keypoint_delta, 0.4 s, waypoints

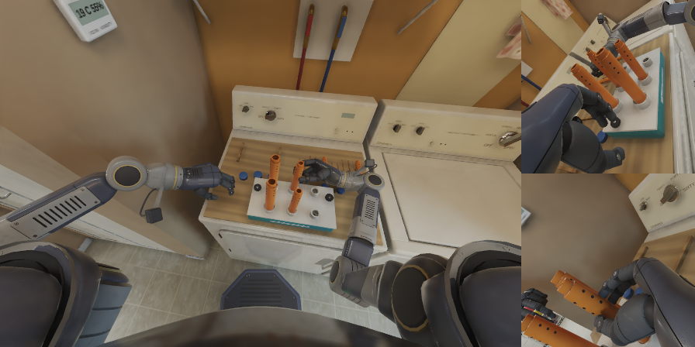R 132 487 335, -94 -1 -35, -35 3 94, 20, tips 15 30 124, 24 64 125, 6 64 125, -10 43 56, -22 42 51. L -116 464 250, 26 96 9, -90 27 -33, 35, tips 15 -22 125, 24 -72 126, 7 -72 126, -10 -40 66, -21 -39 60. Base. Head 0 55. Camera 1564, 0 82 57, 100 0 0

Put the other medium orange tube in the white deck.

R500510500495501513505500486t503522492i498488496m500491496r501499500l500500500 L500499500497502498505499501t499501500i500499500m500500500r500500500l500499499 B500500500 E499500
